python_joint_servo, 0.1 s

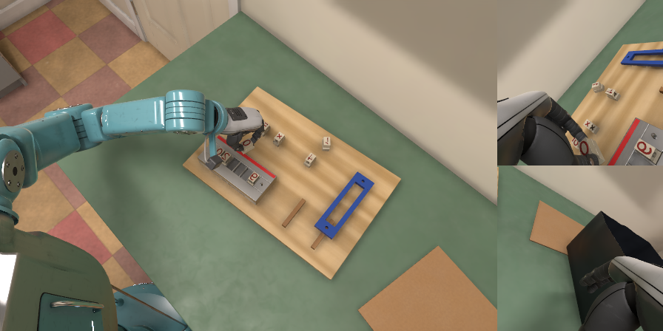R joints 26 3 -32 117 -7 -100 30, 465 -82 917, 0 0 -100, 100 0 0, 96, tips 15 -12 123, 21 106 124, 4 106 125. L joints -2 39 13 128 21 -91 41, 403 424 919, 1 -1 -100, -86 -51 0, 8, tips 16 -31 124, 16 -63 125, 7 -45 63. Torso joints 330. Base. Camera 413 34 1655, -1 41 -91, 100 -4 -3
right.servo_j([0.447, 0.050, -0.560, 2.034, -0.123, -1.747, 0.528])
right.gripper.move(0.096)
right.move_thumb(0.015, -0.012, 0.123)
right.move_index(0.021, 0.106, 0.124)
right.move_middle(0.004, 0.106, 0.125)
left.servo_j([-0.029, 0.687, 0.230, 2.232, 0.366, -1.589, 0.708])
left.gripper.move(0.008)
left.move_thumb(0.016, -0.031, 0.124)
left.move_index(0.016, -0.063, 0.125)
left.move_middle(0.007, -0.045, 0.063)
torso.move(0.330)
base.move(0.000, 0.000, 0.000)

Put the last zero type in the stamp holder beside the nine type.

left.servo_j([0.042, 0.624, 0.120, 2.266, 0.210, -1.733, 0.858])
left.gripper.move(0.000)
left.move_thumb(0.017, -0.045, 0.120)
left.move_index(0.018, -0.049, 0.121)
left.move_middle(0.007, -0.045, 0.062)
